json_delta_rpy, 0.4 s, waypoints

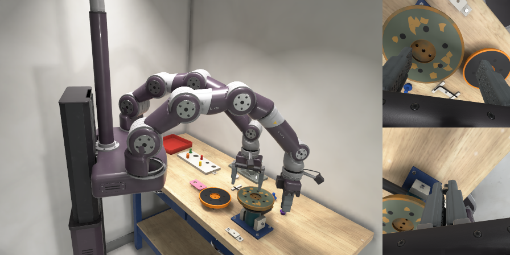R 545 -282 186, 0 -1 -100, -40 -92 1, 9. L 465 -128 200, 1 -1 -100, -80 60 -1, 94. Base. Camera -33 -990 787, 27 90 -35, 96 -27 4

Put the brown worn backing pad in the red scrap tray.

{"right": {"position": {"x": 0.6, "y": -0.9, "z": -1.0}, "rotation": {"roll": 0.1, "pitch": 0.1, "yaw": 0.0}, "grip": 0.00}, "left": {"position": {"x": 4.5, "y": 15.2, "z": -51.4}, "rotation": {"roll": -0.6, "pitch": 0.2, "yaw": -0.5}, "grip": 0.72}, "base": {"forward": 0.1, "left": 0.2, "turn_left": 0.0}}
